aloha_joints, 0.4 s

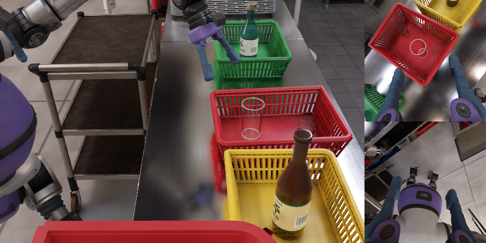R joints 118 1 -73 79 -64 110 -93, 373 49 323, 0 0 -100, 0 -100 0, 100. L joints -29 119 26 84 108 -54 15, 582 532 203, 54 5 -84, 9 -100 0, 100. Torso joints 204. Camera 1202 -174 699, -61 54 -58, 69 73 -4
[-0.509, 2.084, 0.447, 1.470, 1.881, -0.941, 0.261, 1.00, 2.060, 0.016, -1.278, 1.374, -1.118, 1.928, -1.628, 1.00, 0.204]

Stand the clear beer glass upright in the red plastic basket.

done
